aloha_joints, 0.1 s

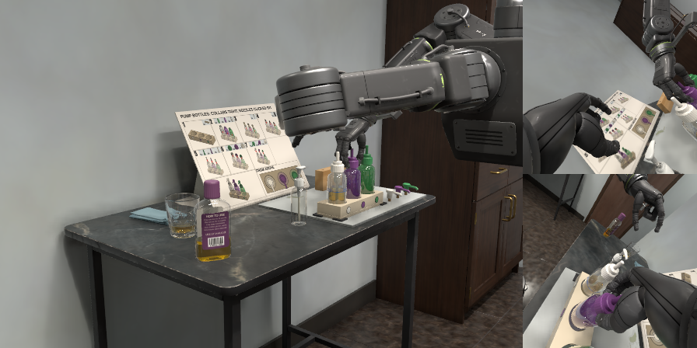R joints 123 31 -140 118 110 -15 -8, 442 -56 136, 1 -2 -100, 31 95 -1, 27, tips 12 18 104, 20 58 105, 5 58 105, -8 35 48, -18 34 44. L joints 76 77 -90 134 9 -16 71, 474 140 222, 48 -43 -77, -57 52 -64, 25, tips 6 -21 104, 17 -79 105, 5 -37 53, -9 -36 47, -18 -35 42. Torso joints 653. Base. Camera -310 1153 397, 65 -73 -20, -75 -66 -1
[1.324, 1.343, -1.567, 2.336, 0.165, -0.283, 1.245, 0.30, 0.006, -0.021, 0.104, 0.017, -0.079, 0.105, 0.005, -0.037, 0.053, -0.009, -0.036, 0.047, -0.018, -0.035, 0.042, 2.143, 0.547, -2.449, 2.051, 1.912, -0.260, -0.143, 0.34, 0.012, 0.018, 0.104, 0.020, 0.058, 0.105, 0.005, 0.058, 0.105, -0.008, 0.035, 0.048, -0.018, 0.034, 0.044, 0.653, 0.000, 0.000, 0.000]

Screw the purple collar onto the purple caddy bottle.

[1.332, 1.343, -1.570, 2.338, 0.175, -0.286, 1.240, 0.31, 0.006, -0.021, 0.104, 0.017, -0.078, 0.105, 0.005, -0.037, 0.053, -0.009, -0.035, 0.047, -0.018, -0.035, 0.042, 2.160, 0.548, -2.461, 2.127, 1.265, -0.277, 0.683, 0.14, 0.016, 0.047, 0.094, 0.018, 0.045, 0.101, 0.005, 0.047, 0.101, -0.008, 0.035, 0.048, -0.018, 0.035, 0.043, 0.652, 0.000, 0.000, 0.000]
